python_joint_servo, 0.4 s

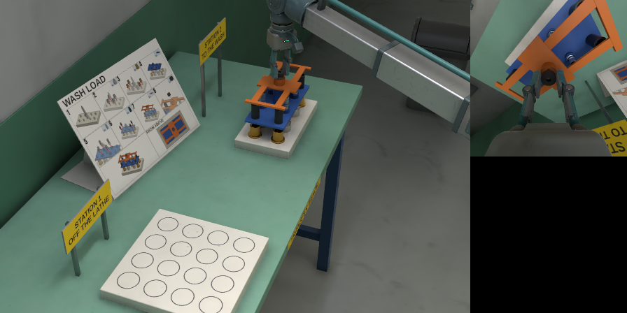R joints 30 98 225 225 0 -98 -164, 833 -448 169, 0 -1 -100, 72 70 0, 26. Torso joints 653. Base. Camera 464 1264 1138, 23 -77 -59, -96 -28 0
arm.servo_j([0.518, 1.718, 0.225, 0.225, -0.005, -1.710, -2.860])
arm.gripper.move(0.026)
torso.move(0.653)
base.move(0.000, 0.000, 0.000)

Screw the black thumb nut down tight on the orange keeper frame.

arm.servo_j([0.517, 1.717, 0.225, 0.225, -0.005, -1.707, -2.159])
arm.gripper.move(0.000)
